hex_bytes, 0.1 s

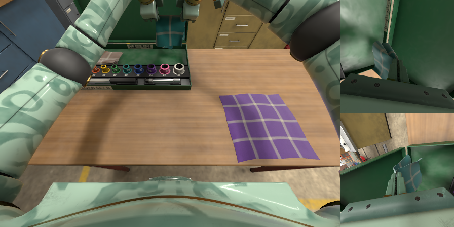R 53 204 573, -14 70 70, -1 71 -71, 3. L -57 202 575, 13 70 70, 0 -70 71, 4. Base. Head 0 60. Camera 384, 0 87 50, 100 0 0

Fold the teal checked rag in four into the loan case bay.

800800800800800800FFF800800800800800800FFF800800800800800
